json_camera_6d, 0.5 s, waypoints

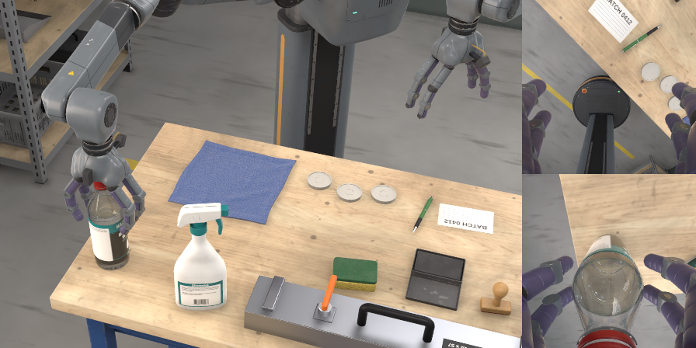R -324 85 1766, -2 77 64, 93 25 -26, 87, tips 22 -53 176, 22 53 176, -22 53 176, -22 -53 176. L 426 -176 1918, -2 76 65, -88 29 -37, 151, tips 22 88 176, 22 -88 176, -22 -88 176, -22 88 176. Camera 2252, 2 -76 -65
{"right": {"position": [-0.324, 0.085, 1.766], "rotation": [0.357, -0.589, 0.725, 0.934, 0.246, -0.261], "gripper": 0.087, "thumb": [0.022, -0.053, 0.176], "index": [0.022, 0.053, 0.176], "middle": [-0.022, 0.053, 0.176], "ring": [-0.022, -0.053, 0.176]}, "left": {"position": [0.426, -0.176, 1.918], "rotation": [0.470, 0.579, -0.667, -0.883, 0.289, -0.371], "gripper": 0.151, "thumb": [0.022, 0.088, 0.176], "index": [0.022, -0.088, 0.176], "middle": [-0.022, -0.088, 0.176], "ring": [-0.022, 0.088, 0.176]}}

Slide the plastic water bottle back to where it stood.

{"right": {"position": [-0.325, 0.103, 1.782], "rotation": [0.357, -0.597, 0.718, 0.934, 0.244, -0.261], "gripper": 0.087, "thumb": [0.022, -0.052, 0.176], "index": [0.022, 0.053, 0.176], "middle": [-0.022, 0.053, 0.176], "ring": [-0.022, -0.053, 0.176]}, "left": {"position": [0.428, -0.177, 1.920], "rotation": [0.469, 0.577, -0.668, -0.883, 0.287, -0.372], "gripper": 0.151, "thumb": [0.022, 0.088, 0.176], "index": [0.022, -0.088, 0.176], "middle": [-0.022, -0.088, 0.176], "ring": [-0.022, 0.088, 0.176]}}
